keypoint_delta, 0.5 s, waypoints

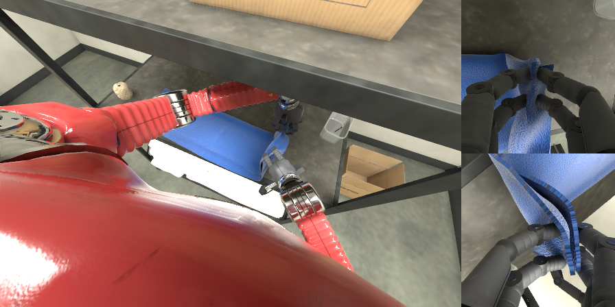R 165 529 240, 3 68 74, -62 -57 55, 0, tips 20 19 135, 18 32 147, -18 32 147, -18 24 130. L 229 526 383, 29 96 4, 86 -24 -46, 1, tips 18 5 146, 18 -13 145, -18 -16 145, -18 3 146. Head 25 63. Camera 1514, 0 89 45, 100 0 0

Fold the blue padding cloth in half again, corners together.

R462471543486500501478505494t499507494i500465485m500464485r500510493 L448479532505496504513495500t500471479i500541473m500541474r500461468 E500500
